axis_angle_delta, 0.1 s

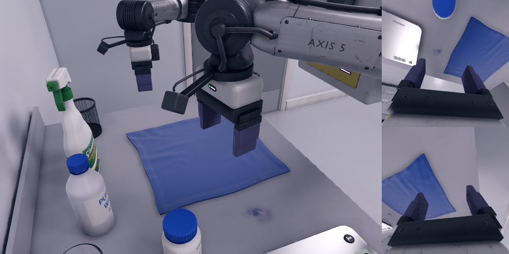R 613 -134 144, 0 0 -100, -20 -98 0, 83. L 560 284 218, 0 0 -100, 21 -98 0, 79. Camera 736 638 492, -26 -79 -56, -94 34 -4

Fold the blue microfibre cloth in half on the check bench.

right position: 1.2 1.3 -0.5; rotation: 0.00 0.00 -1.00 17.0; gripper: 4.3
left position: 2.0 -1.9 -1.1; rotation: 0.00 0.00 1.00 17.5; gripper: 4.2
